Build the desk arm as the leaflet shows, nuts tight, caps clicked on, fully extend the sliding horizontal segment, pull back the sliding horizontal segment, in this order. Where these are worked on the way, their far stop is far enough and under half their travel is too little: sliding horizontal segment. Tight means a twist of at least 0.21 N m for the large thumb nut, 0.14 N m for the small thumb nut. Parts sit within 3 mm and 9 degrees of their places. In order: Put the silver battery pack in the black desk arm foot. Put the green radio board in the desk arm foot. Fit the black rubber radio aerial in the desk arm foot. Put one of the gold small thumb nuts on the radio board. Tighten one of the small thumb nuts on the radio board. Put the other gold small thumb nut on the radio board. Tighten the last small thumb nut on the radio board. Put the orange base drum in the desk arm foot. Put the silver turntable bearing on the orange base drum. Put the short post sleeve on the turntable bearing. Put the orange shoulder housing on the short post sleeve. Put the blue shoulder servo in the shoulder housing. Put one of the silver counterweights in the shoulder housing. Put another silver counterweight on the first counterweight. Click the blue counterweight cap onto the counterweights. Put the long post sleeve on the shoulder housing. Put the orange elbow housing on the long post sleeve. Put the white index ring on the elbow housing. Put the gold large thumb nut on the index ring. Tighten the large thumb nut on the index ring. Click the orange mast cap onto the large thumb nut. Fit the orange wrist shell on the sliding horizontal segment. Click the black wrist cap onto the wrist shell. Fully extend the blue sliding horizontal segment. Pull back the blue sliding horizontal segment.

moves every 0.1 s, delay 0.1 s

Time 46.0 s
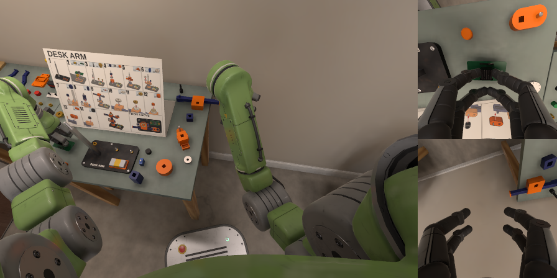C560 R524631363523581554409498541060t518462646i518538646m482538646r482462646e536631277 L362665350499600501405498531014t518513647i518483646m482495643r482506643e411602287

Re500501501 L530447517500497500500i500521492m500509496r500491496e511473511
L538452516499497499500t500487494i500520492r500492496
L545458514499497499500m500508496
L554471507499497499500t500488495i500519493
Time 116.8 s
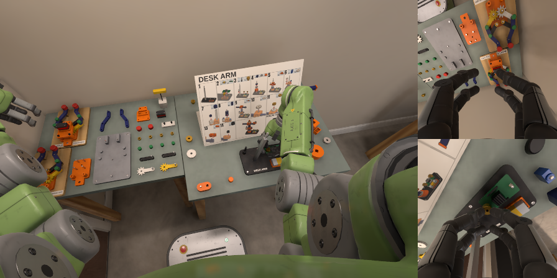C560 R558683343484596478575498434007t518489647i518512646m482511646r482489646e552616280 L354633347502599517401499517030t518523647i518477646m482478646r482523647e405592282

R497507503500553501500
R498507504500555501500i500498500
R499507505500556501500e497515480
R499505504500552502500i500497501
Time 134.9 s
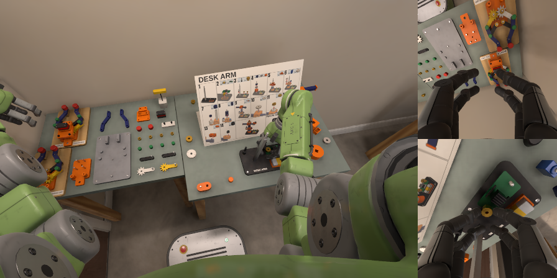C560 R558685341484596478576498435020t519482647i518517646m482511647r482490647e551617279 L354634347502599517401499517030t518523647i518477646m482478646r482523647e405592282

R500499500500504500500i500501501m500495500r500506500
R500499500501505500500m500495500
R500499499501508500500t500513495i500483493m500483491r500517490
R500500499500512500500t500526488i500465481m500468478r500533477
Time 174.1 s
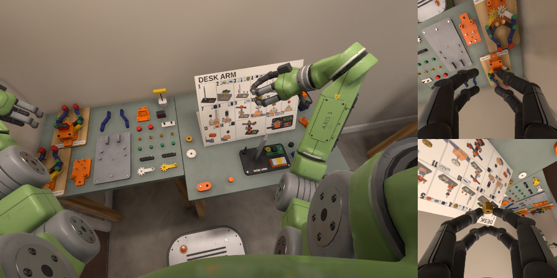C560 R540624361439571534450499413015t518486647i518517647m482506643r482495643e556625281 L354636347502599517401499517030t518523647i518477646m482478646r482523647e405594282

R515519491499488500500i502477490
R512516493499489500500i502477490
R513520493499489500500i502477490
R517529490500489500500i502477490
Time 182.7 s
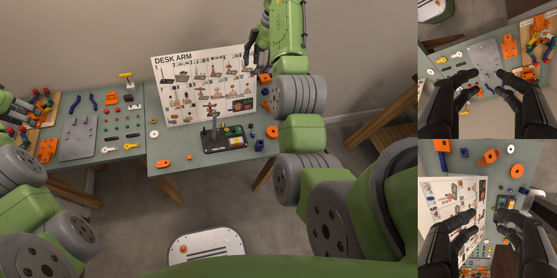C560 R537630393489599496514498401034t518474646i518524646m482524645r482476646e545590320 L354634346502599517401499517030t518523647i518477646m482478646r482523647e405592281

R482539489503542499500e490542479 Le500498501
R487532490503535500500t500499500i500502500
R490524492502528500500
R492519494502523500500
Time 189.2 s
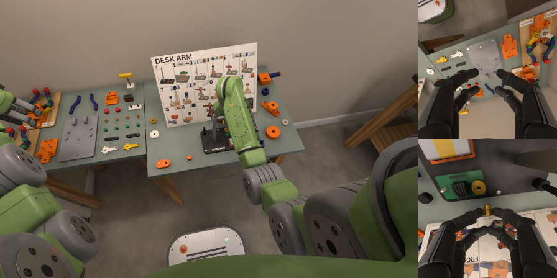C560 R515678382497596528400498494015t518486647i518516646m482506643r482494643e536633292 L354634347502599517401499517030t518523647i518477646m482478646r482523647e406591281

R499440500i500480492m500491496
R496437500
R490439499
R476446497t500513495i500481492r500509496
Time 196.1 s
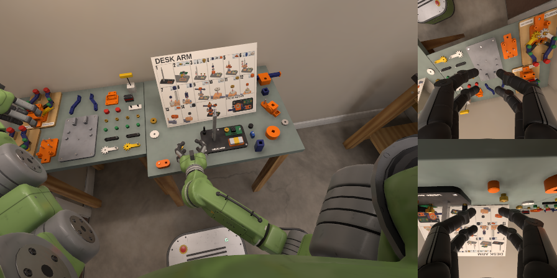C560 R484678343484552584402498482039t519472647i518528647m482527647r482473647e558644248 L354634347502599517401499517030t518523647i518477646m482478646r482523647e405591282

R529483499483500497500
R529484499483500497500
R526486500485500497500
R522488500486501497500
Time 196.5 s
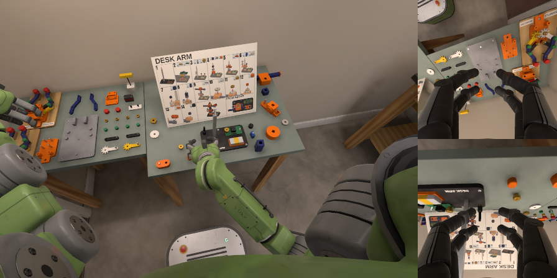C560 R495672342485571569402498482039t519472647i518528647m482527647r482473647e557643245 L354634347502599517401499517030t518523647i518477646m482478646r482523647e405591282

R521490501487501497500
R520491501487501497500
R521491501487500497500
R521491501487500497500
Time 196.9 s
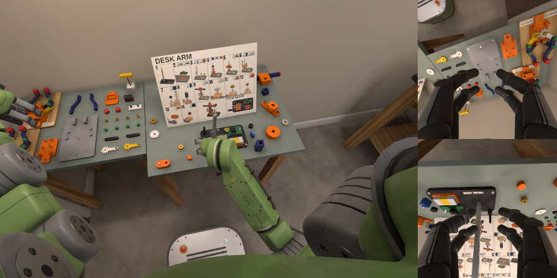C560 R503668342488583555402498482039t519472647i518528647m482527647r482473647e551642248 L354634347502599517401499517030t518523647i518477646m482478646r482523647e405591282

R525492502486501496500
R528492502485501496500
R531492502484501496500
R533492501484501497500
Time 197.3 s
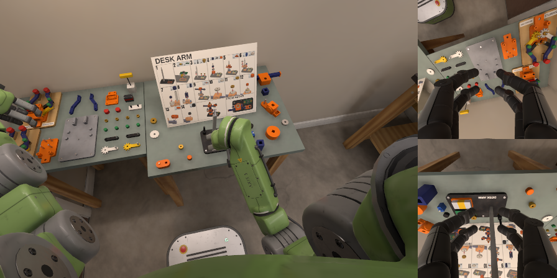C560 R514665342492592537402499482039t519472647i518528647m482527647r482473647e546640256 L354634347502599517401499517030t518523647i518477646m482478646r482523647e405591282

R533494501487501497500
R534496500490500497500
R534498499492500498500
R534498499493501498500
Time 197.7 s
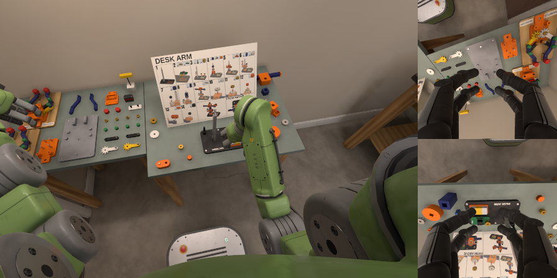C560 R527663342494597523402498482039t519472647i518528647m482527647r482473647e545636261 L354634347502599517401499517030t518523647i518477646m482478646r482523647e405591282

R533499500
R533499501
R532500500
R533499499
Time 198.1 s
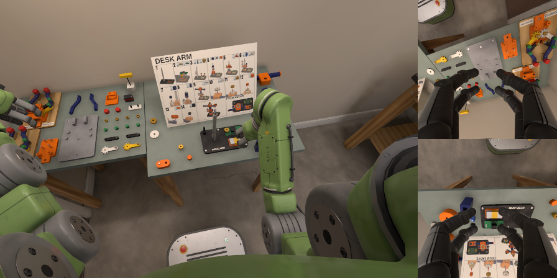C560 R540663342495598519401499483039t519472647i518528647m482527647r482473647e546634261 L354634347502599517401499517030t518523647i518477646m482478646r482523647e405591282

R533499498
R532499499
R532499499
R535499500
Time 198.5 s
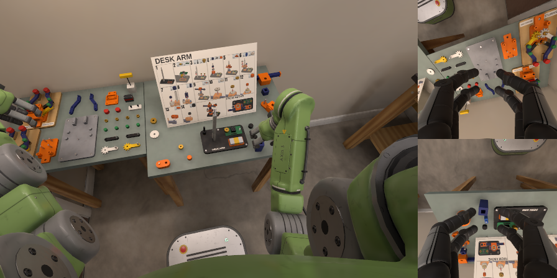C560 R553663342495598519401499483039t519472647i518528647m482527647r482473647e547634262 L354634347502599517401499517030t518523647i518477646m482478646r482523647e405591282

R543499499
R550500498
R547500497
R537499497
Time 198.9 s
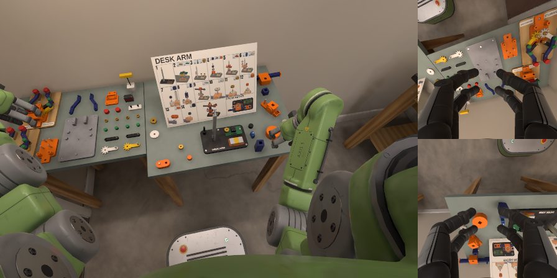C560 R571663342495598519401499483039t519472647i518528647m482527647r482473647e549633264 L354634347502599517401499517030t518523647i518477646m482478646r482523647e405591282

R521499498
hold
hold
hold
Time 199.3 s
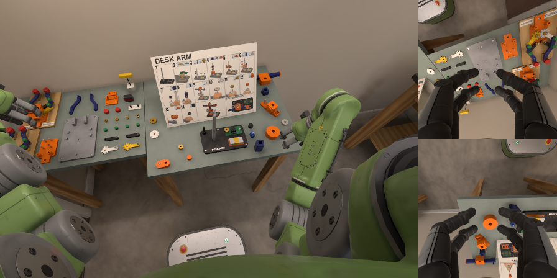C560 R577662342496598519401499483039t519472647i518528647m482527647r482473647e550632266 L354634347502599517401499517030t518523647i518477646m482478646r482523647e405591282

hold
hold
R500500499
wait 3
B499497500
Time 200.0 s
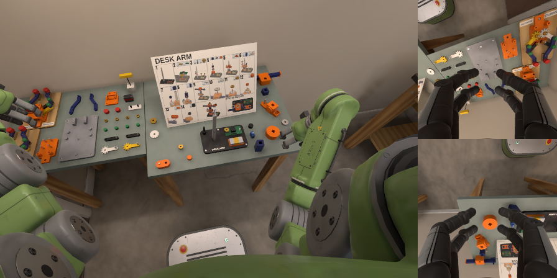C560 R576662341496598519401499483039t519472647i518528647m482527647r482473647e550632265 L354634347502599517401499517030t518523647i518477646m482478646r482523647e405591282

B497489500
B494476500
B491463500
B487452500
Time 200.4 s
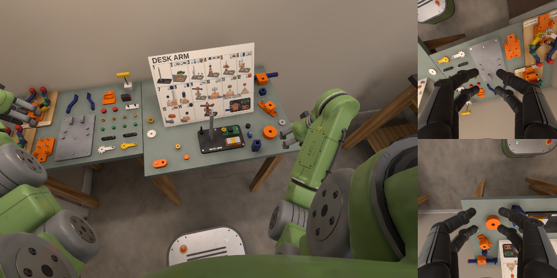C560 R578662341497598519401500483039t519472647i518528647m482527647r482473647e553632265 L356635347502599517401499517030t518523647i518477646m482478646r482523647e409591282

B485444499
R503501499 B484438499
B483436500
B483437500
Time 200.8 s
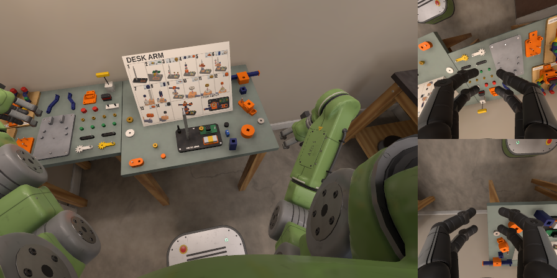C560 R576663342496598519401499483039t519472647i518528647m482527647r482473647e549632265 L354634347501599517401498517030t518523647i518477646m482478646r482523647e405591282

B484440500
B487447500
B489456500
B491466499
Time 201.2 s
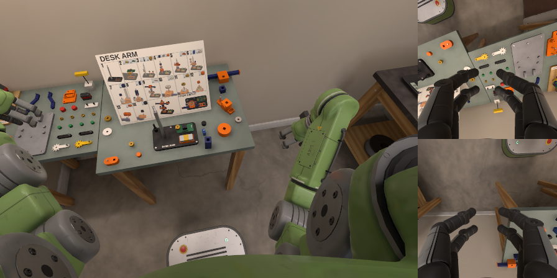C560 R575663342496598519401499483039t519472647i518528647m482527647r482473647e548632266 L353634347501599517401498517030t518523647i518477646m482478646r482523647e403591282

B494478499
hold
hold
hold
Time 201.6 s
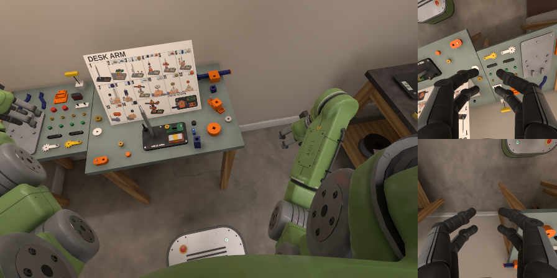C560 R575663342496598519401499483039t519472647i518528647m482527647r482473647e548632266 L353634347501599517401498517030t518523647i518477646m482478646r482523647e403591282

hold
hold
hold
hold
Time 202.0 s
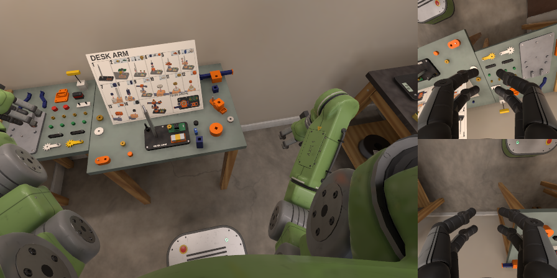C560 R576663341496598519401499483039t519472647i518528647m482527647r482473647e550632265 L354634347502599517401499517030t518523647i518477646m482478646r482523647e406591282

hold
hold
L501501499
L509507500t500505500i500495500m500494500r500506500
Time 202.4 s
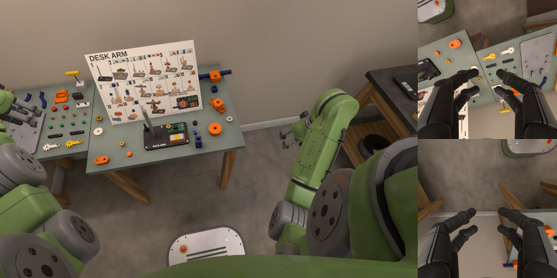C560 R576663342496598519401499483039t519472647i518528647m482527647r482473647e550632265 L354634347502599517401499517030t518523647i518477646m482478646r482523647e406592282

L520515502499500500500t500506500i500494500m500493500r500507500
L531525505498500500500
L538531507497501501500
L542536509496501501500
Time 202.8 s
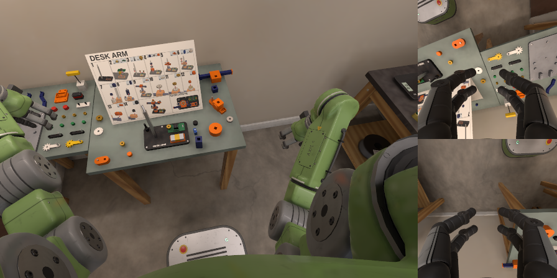C560 R576663342496598519401499483039t519472647i518528647m482527647r482473647e550632266 L365644349501599515401499517042t518529647i518471647m482471647r482529647e412599281

L544538510496501501500
L545539510495501500500
L546539508495501500500
L546539508495501501500
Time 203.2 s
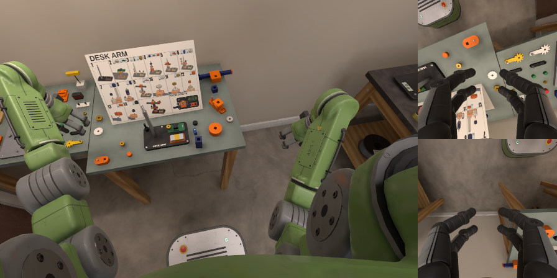C560 R576663342496598519401499483039t519472647i518528647m482527647r482473647e550632265 L383660353500600507402499519042t518529647i518471647m482471647r482529647e422608282

L546539509496501501500
L544537509497500500500
L540534508497500500500
L533528506
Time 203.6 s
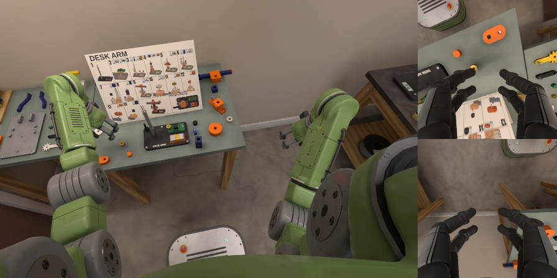C560 R576663342496598519401499483039t519472647i518528647m482527647r482473647e550632265 L401676357499600501402499519042t518529647i518471647m482471647r482529647e430615283

L525520505499501500500
L513511502
L504503500
hold
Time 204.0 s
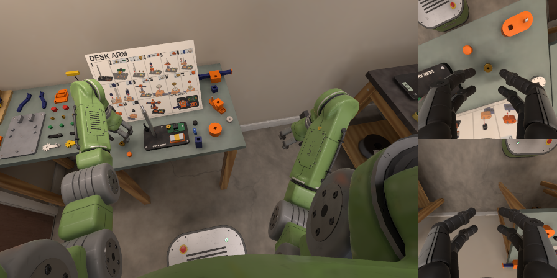C560 R576663342496598519401499483039t519472647i518528647m482527647r482473647e549632265 L407682358499600500402499520042t518529647i518471647m482471647r482529647e432617284

hold
hold
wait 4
L499499499
hold
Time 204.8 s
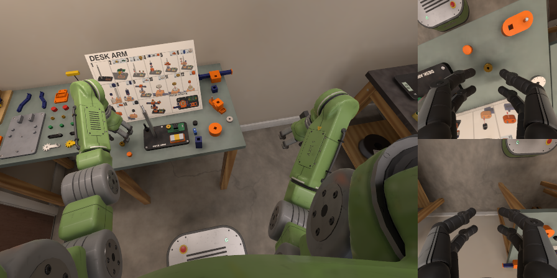C560 R576663342496598519401499483039t519472647i518528647m482527647r482473647e550632265 L407681358499600500402499520042t518529647i518471647m482471647r482529647e432617284

hold
hold
L499510500500502500500
L499520501500504500500
L500524501500504500500
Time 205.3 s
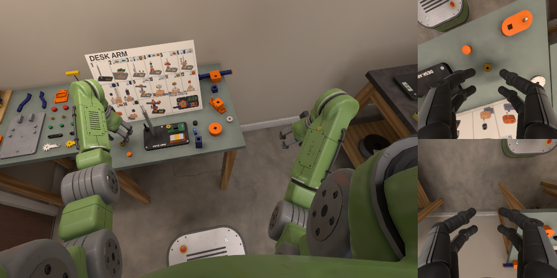C560 R576663342496598519401499483039t519472647i518528647m482527647r482473647e549632265 L407684359499600500402499522042t518529647i518471647m482471647r482529647e432618285

L500520501
L500512499
hold
hold
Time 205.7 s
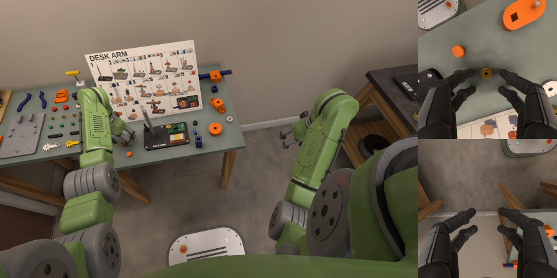C560 R576663341496598519401499483039t519472647i518528647m482527647r482473647e550632265 L407691359499600500403499524042t518529647i518471647m482471647r482529647e432619285

hold
hold
hold
hold
L501499499t500493500i500505500m500505500r500494500
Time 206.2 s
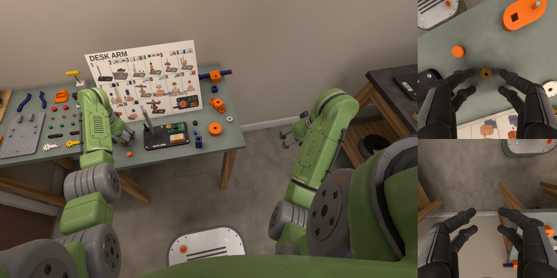C560 R576663342496598519401499483039t519472647i518528647m482527647r482473647e550632265 L407691359499600500403499524042t518529647i518471647m482471647r482529647e432619285

L502499498t500488500i500511500m500511500r500488500
Lt500487500i500512500m500512500r500488500
Li500512500m500512500r500487500
Lt500494500i500505500m500505500r500494500
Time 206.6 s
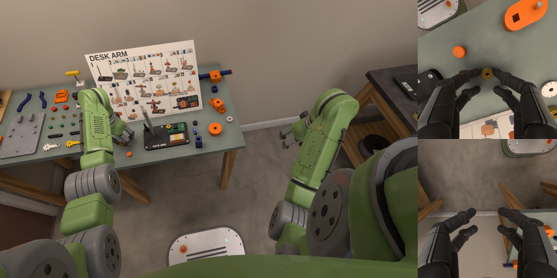C560 R576663342496598519401499483039t519472647i518528647m482527647r482473647e550632265 L407691359499600500403499524018t518516647i518482647m482483647r482517647e432620285

Lt500499500i500500499m500505500r500495500
L500500499t500495498i500506498m500504498r500495498
Lt500489495i500515494m500512495r500488494
Lt500484493i500523491m500518492r500482491
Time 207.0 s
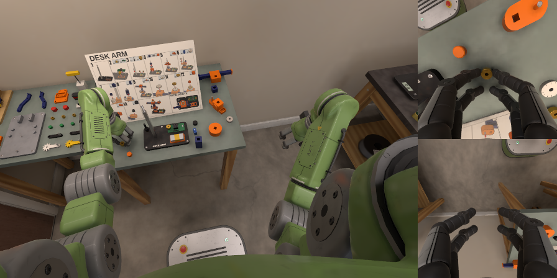C560 R576663342496598519401499483039t519472647i518528647m482527647r482473647e550632265 L407691359499600500403499524016t518514647i518482647m482490645r482508645e432620285

Lt500484493i500524490m500516492r500485492
L501498498m500513494r500488494
L505492494500501501500m500512494
Re500501501 L512485487500502501500e508499487
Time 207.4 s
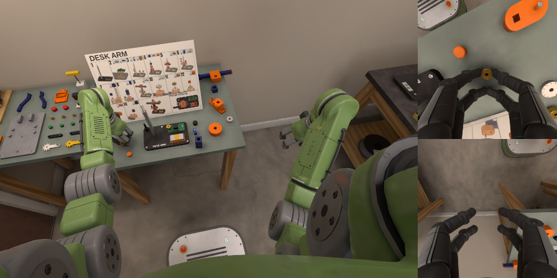C560 R576663341496598519401499483039t519472647i518528647m482527647r482473647e550632265 L408690358499600500403499525014t518514647i518483646m482494643r482505643e433620284

L523482478500505500500
L533482470500508499500
L542484466500511500500
L548484468500513500500
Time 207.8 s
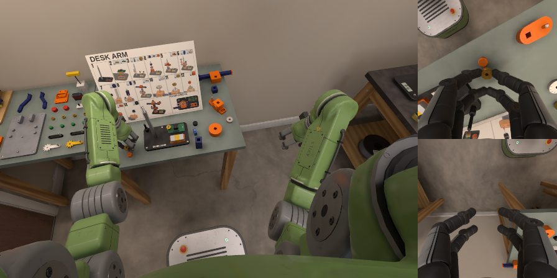C560 R576664341496598519401499483039t519472647i518528647m482527647r482473647e550633265 L420684348498600502406498534014t518514647i518483646m482494643r482505643e440623271

L554487476499515500500
L558491487499517499500
L560496500499518499500
L560499511499517499500
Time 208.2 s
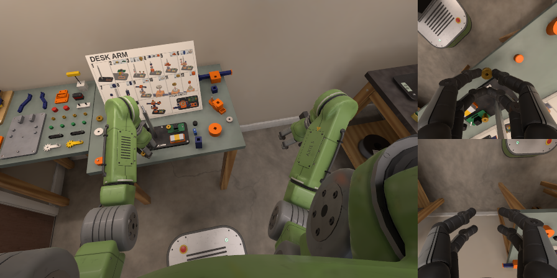C560 R576663342496598519401499483039t519472647i518528647m482527647r482473647e549633266 L443680342499600502416498555014t518514647i518483646m482494643r482505643e447624264

L557499523499517500500
L552498532500517499500
L543498542500516499500
L533498547500515499500
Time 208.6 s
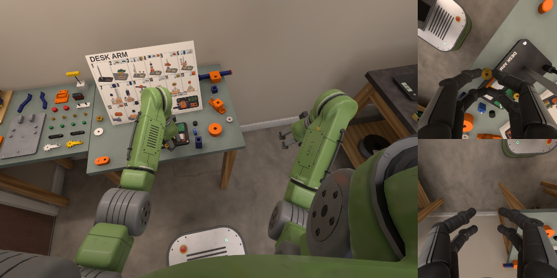C560 R576664342496598519401499483039t519472647i518528647m482527647r482473647e549633266 L464680354499600501431499573014t518514647i518483646m482494643r482505643e454620277

L522498543501511499500
L513499533501507499500
L507500526502505499500
L506500524502505499500
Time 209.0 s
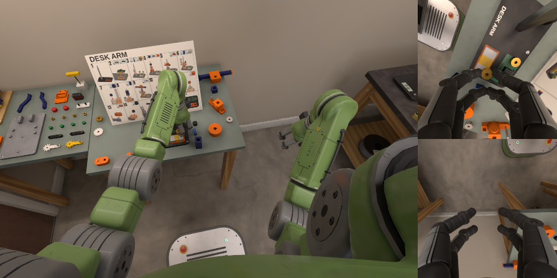C560 R576664341496598519401499483039t519472647i518528647m482527647r482473647e549633265 L472680369499600501441499581014t518514647i518483646m482494643r482505643e458613292

L506504523501504500500
L506507522501503500500
L503506514
L501502505
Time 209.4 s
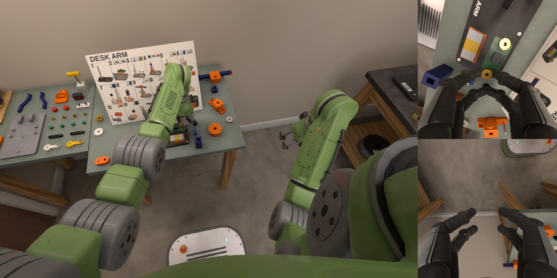C560 R576664341496598519401499483039t519472647i518528647m482527647r482473647e549633265 L474682377499600501445499583014t518514647i518483646m482494643r482505643e460608301

L499499500
hold
hold
hold
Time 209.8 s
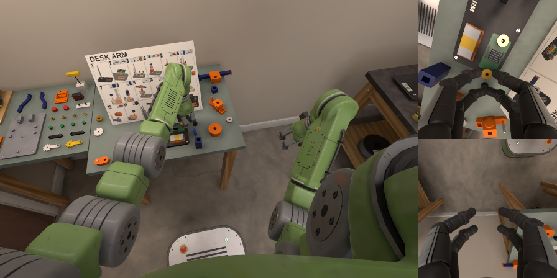C560 R576663341496598519401499483039t519472647i518528647m482527647r482473647e549633265 L474682378499600502445498583014t518514647i518483646m482494643r482505643e460608301

hold
L499500499
L498501499501500499500
L497502499501500498500
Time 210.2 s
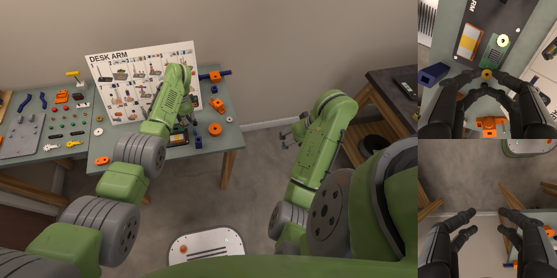C560 R576664341496598519401499483039t519472647i518528647m482527647r482473647e549633265 L474683378500600502445498583014t518514647i518483646m482494643r482505643e460609300

L497503499
L498505498
L499505498
L499505498
